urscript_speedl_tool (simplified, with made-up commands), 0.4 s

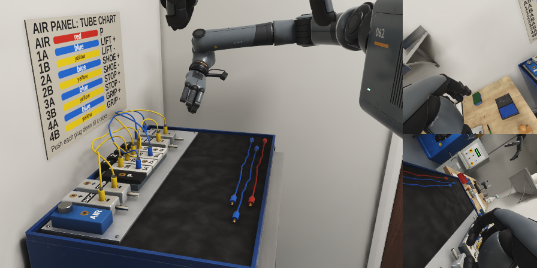R -39 344 1114, -35 91 -24, 3 -25 -97, 6, tips 17 30 108, 25 62 109, 6 44 75, -13 40 67. L 42 11 321, 0 100 0, 100 0 -1, 96, tips 17 13 122, 29 -106 123, 6 -107 125, -18 -107 121. Base. Camera 453, 0 35 94, 100 0 0

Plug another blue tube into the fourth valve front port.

right: speedl(in_tool([0.212, 0.016, -0.052, -0.01, 0.65, -0.87]), a=5)
right: rq_move(239)
right: set_thumb([0.000, 0.000, 0.000])
right: set_index([0.000, 0.000, 0.000])
right: set_middle([0.000, 0.000, 0.000])
right: set_ring([0.000, 0.000, 0.000])
left: speedl(in_tool([0.000, 0.000, 0.000, 0.00, 0.00, 0.00]), a=5)
left: rq_move(0)
left: set_thumb([0.000, 0.000, 0.000])
left: set_index([0.000, 0.000, 0.000])
left: set_middle([0.000, 0.000, 0.000])
left: set_ring([0.000, 0.000, 0.000])
set_base([0.000, 0.000, 0.000])
